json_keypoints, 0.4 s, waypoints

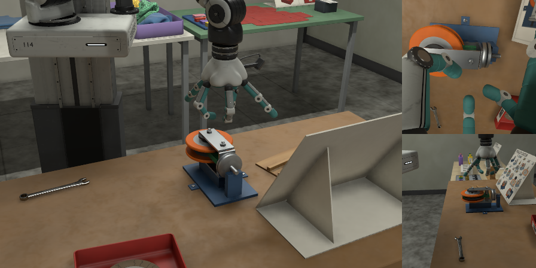R 400 467 191, 0 0 -100, 89 -46 0, 41, tips 0 -29 133, 113 -37 129, 17 23 133, -17 23 132, -113 -36 129. Camera 1439 381 664, -89 3 -45, 3 100 1
{"arm": {"points": [399.3, 466.4, 311.2, 372.7, 481.0, 191.2, 427.0, 452.7, 191.3], "thumb": [0.0, -28.8, 132.9], "index": [113.0, -37.0, 128.9], "middle": [16.8, 22.9, 133.0], "ring": [-16.9, 23.0, 132.5], "little": [-112.6, -36.4, 129.1]}}

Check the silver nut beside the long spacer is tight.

{"arm": {"points": [375.9, 451.4, 358.5, 334.8, 473.2, 238.4, 417.7, 430.1, 238.6], "thumb": [0.0, -46.1, 146.0], "index": [112.3, -37.1, 129.5], "middle": [27.8, 37.5, 146.0], "ring": [-26.9, 37.6, 146.4], "little": [-112.7, -36.5, 129.6]}}
